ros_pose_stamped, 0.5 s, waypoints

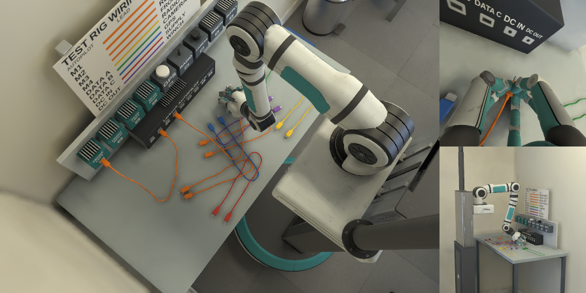R 503 -73 873, 71 -26 -66, -52 -82 -23, 8, tips 0 -12 140, 5 -2 136, 7 8 139, -3 14 141, -12 -11 141. Base. Camera 192 420 2126, 16 -24 -96, -79 -61 2
pose: {position: {x: 0.5029, y: -0.0732, z: 0.8732}, orientation: {x: 0.859, y: -0.300, z: 0.414, w: 0.008}}
gripper: {position: 0.0081}
thumb: {thumb_x: 0.0000, thumb_y: -0.0116, thumb_z: 0.1396}
index: {index_x: 0.0051, index_y: -0.0024, index_z: 0.1362}
middle: {middle_x: 0.0068, middle_y: 0.0079, middle_z: 0.1393}
ring: {ring_x: -0.0028, ring_y: 0.0138, ring_z: 0.1406}
little: {little_x: -0.0118, little_y: -0.0111, little_z: 0.1413}
base: {forward: 0.0000, left: 0.0000, turn_left: 0.000}

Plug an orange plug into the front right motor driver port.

pose: {position: {x: 0.5027, y: -0.0720, z: 0.8830}, orientation: {x: 0.859, y: -0.300, z: 0.414, w: 0.008}}
gripper: {position: 0.0000}
thumb: {thumb_x: 0.0000, thumb_y: -0.0019, thumb_z: 0.1328}
index: {index_x: -0.0069, index_y: 0.0026, index_z: 0.1274}
middle: {middle_x: -0.0047, middle_y: -0.0065, middle_z: 0.1267}
ring: {ring_x: 0.0050, ring_y: -0.0074, ring_z: 0.1248}
little: {little_x: 0.0083, little_y: 0.0034, little_z: 0.1239}
base: {forward: -0.0003, left: 0.0006, turn_left: 0.000}
